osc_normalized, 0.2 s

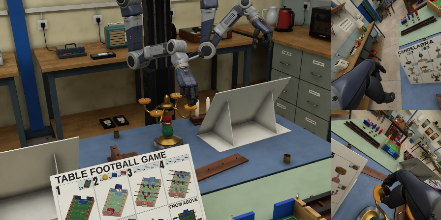R 495 -93 235, -1 1 -100, 100 -5 -1, 20, tips 13 29 124, 24 63 126, 6 64 125, -10 42 56, -22 42 51. L 303 401 368, 1 0 -100, -88 -47 0, 43, tips 15 -7 124, 15 -87 126, 6 -44 74, -10 -40 66, -21 -39 60. Base. Camera 1809 -740 811, -85 34 -39, 38 92 -3

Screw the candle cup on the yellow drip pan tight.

[-0.002, -0.002, 0.000, -0.004, -0.005, -0.645, 0.90, 0.000, 0.000, 0.000, 0.000, 0.000, 0.000, 0.000, 0.000, 0.000, 0.000, 0.000, 0.000, 0.000, 0.000, 0.000, 0.000, 0.000, 0.000, 0.000, 0.000, 0.000, 0.11, 0.000, 0.000, 0.000, 0.000, 0.000, 0.000, 0.000, 0.000, 0.000, 0.000, 0.000, 0.000, 0.000, 0.000, 0.000, 0.000, 0.000, 0.000]
